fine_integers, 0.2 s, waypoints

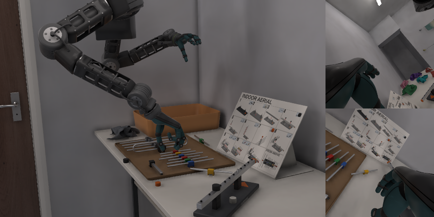R 152 -425 155, 0 0 -100, 100 9 -1, 36, tips 14 21 124, 24 71 125, 6 72 126, -10 40 66. L 359 121 459, 24 -66 -71, -24 67 -70, 96, tips 15 12 123, 21 -106 124, 4 -106 125, -13 -107 122. Base. Camera -70 -1809 579, 14 97 -20, 99 -15 -4
15165,-42537,15547,-21165,-23201,93,3577,1446,2105,12380,2391,7142,12495,640,7223,12570,-995,4024,6568,35880,12133,45913,-4869,27428,-11278,9600,1506,1200,12308,2107,-10567,12423,398,-10621,12529,-1253,-10689,12155,0,0,0

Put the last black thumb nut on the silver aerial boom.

13066,-37489,15047,-17477,-26037,-11,3578,1446,2074,12378,2390,7148,12493,568,7207,12503,-995,4039,6524,35881,12146,45897,-4868,27427,-11279,9600,1503,1198,12309,2112,-10566,12423,398,-10620,12530,-1256,-10690,12154,-2,8,1
